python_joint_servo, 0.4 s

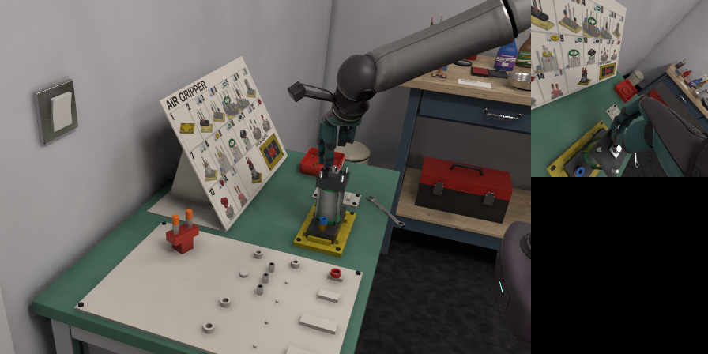R joints 6 16 14 104 -47 60 100, 513 -61 150, 0 1 -100, 35 -94 -1, 0, tips 15 38 124, 24 53 125, 6 54 125, -10 43 56, -22 42 51. Torso joints 634. Base. Camera 345 881 588, 27 -85 -46, -94 -33 6
arm.servo_j([0.113, 0.278, 0.242, 1.814, -0.816, 1.044, 1.751])
arm.gripper.move(0.000)
arm.move_thumb(0.015, 0.038, 0.124)
arm.move_index(0.024, 0.053, 0.125)
arm.move_middle(0.006, 0.054, 0.125)
arm.move_ring(-0.010, 0.043, 0.056)
arm.move_little(-0.022, 0.042, 0.051)
torso.move(0.634)
base.move(0.000, 0.000, 0.000)

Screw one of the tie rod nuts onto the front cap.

arm.servo_j([0.027, 0.565, 0.146, 1.392, -0.521, 1.670, 2.434])
arm.move_thumb(0.016, 0.048, 0.121)
arm.move_index(0.023, 0.049, 0.124)
arm.move_middle(0.006, 0.050, 0.123)
